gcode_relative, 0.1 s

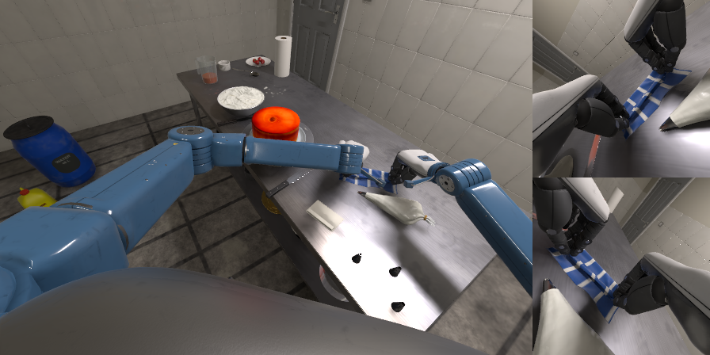R 783 -343 32, 24 0 -97, 94 25 24, 0, tips 20 57 177, 29 73 179, 5 70 177, -18 70 173, -39 73 155. L 781 -168 30, 25 1 -97, -91 36 -23, 0, tips 21 -58 177, 30 -75 180, 6 -70 178, -18 -70 172, -39 -73 155. Camera 135 15 653, 65 16 -75, 23 -97 0

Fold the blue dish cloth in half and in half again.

T1 G91 G1 X2.7 Y0.2 Z3.2 A-0.1 B0.5 C-0.2 S0.0
T2 G91 G1 X1.1 Y-0.4 Z2.2 A-0.1 B0.5 C-0.2 S0.4
